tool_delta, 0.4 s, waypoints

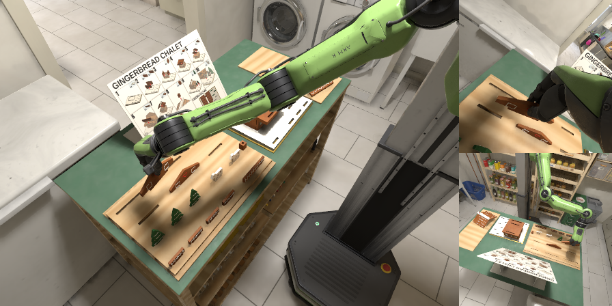R -215 651 462, 0 100 0, -80 0 61, 3, tips 15 34 125, 25 51 126, 6 54 125, -10 43 56. Base. Camera 836, -1 78 62, 100 1 0

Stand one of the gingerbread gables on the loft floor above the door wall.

R499500499500500500497t503512497i497492497m500495498r500499501 B396500501
